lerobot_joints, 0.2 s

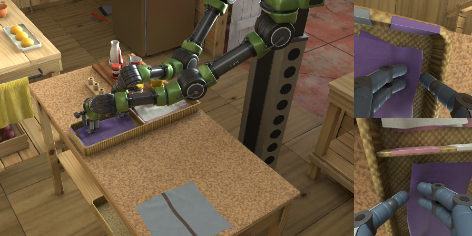R joints -27 37 72 -41 -107 -90, 650 -11 46, 9 4 -100, -27 96 2, 12, tips 0 -15 144, 12 15 146, -12 15 146. L joints -6 51 38 55 -65 97, 806 28 40, 22 -25 -94, 26 -92 31, 18, tips 0 18 146, 12 -17 146, -12 -17 146. Torso joints 536. Base. Camera 986 1447 1183, -31 -73 -61, -93 36 3
{"right_j1.pos": -27.0, "right_j2.pos": 36.8, "right_j3.pos": 71.6, "right_j4.pos": -41.4, "right_j5.pos": -106.7, "right_j6.pos": -89.7, "right_grip.pos": 10, "right_thumb_x.pos": 0.0, "right_thumb_y.pos": -14.6, "right_thumb_z.pos": 144.4, "right_index_x.pos": 11.5, "right_index_y.pos": 14.8, "right_index_z.pos": 145.9, "right_middle_x.pos": -11.5, "right_middle_y.pos": 14.5, "right_middle_z.pos": 145.8, "left_j1.pos": -6.3, "left_j2.pos": 51.4, "left_j3.pos": 37.8, "left_j4.pos": 54.9, "left_j5.pos": -64.7, "left_j6.pos": 96.7, "left_grip.pos": 14, "left_thumb_x.pos": 0.0, "left_thumb_y.pos": 17.9, "left_thumb_z.pos": 145.6, "left_index_x.pos": 11.5, "left_index_y.pos": -17.3, "left_index_z.pos": 146.4, "left_middle_x.pos": -11.5, "left_middle_y.pos": -17.3, "left_middle_z.pos": 146.3, "t1.pos": 535.7, "forward.pos": 0.0, "left.pos": 0.0, "turn_left.pos": 0.0}

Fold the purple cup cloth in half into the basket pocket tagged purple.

{"right_j1.pos": -27.0, "right_j2.pos": 36.5, "right_j3.pos": 72.2, "right_j4.pos": -42.0, "right_j5.pos": -106.6, "right_j6.pos": -89.9, "right_grip.pos": 14, "right_thumb_x.pos": 0.0, "right_thumb_y.pos": -17.4, "right_thumb_z.pos": 145.4, "right_index_x.pos": 11.5, "right_index_y.pos": 16.4, "right_index_z.pos": 146.2, "right_middle_x.pos": -11.5, "right_middle_y.pos": 16.5, "right_middle_z.pos": 146.3, "left_j1.pos": -6.5, "left_j2.pos": 51.3, "left_j3.pos": 38.2, "left_j4.pos": 54.9, "left_j5.pos": -64.4, "left_j6.pos": 96.9, "left_grip.pos": 14, "left_thumb_x.pos": 0.0, "left_thumb_y.pos": 17.8, "left_thumb_z.pos": 145.6, "left_index_x.pos": 11.5, "left_index_y.pos": -17.5, "left_index_z.pos": 146.0, "left_middle_x.pos": -11.5, "left_middle_y.pos": -17.7, "left_middle_z.pos": 146.1, "t1.pos": 535.7, "forward.pos": -0.1, "left.pos": 0.0, "turn_left.pos": 0.0}
